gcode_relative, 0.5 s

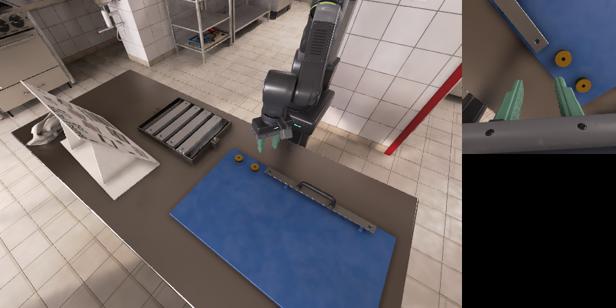R 485 53 985, 0 -1 -100, 81 -59 0, 40. Base. Camera 923 223 1510, -51 -37 -78, -57 82 -2

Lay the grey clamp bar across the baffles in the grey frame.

G91 G1 X18.6 Y110.2 Z0.3 A0.4 B0.4 C20.7 S40.4
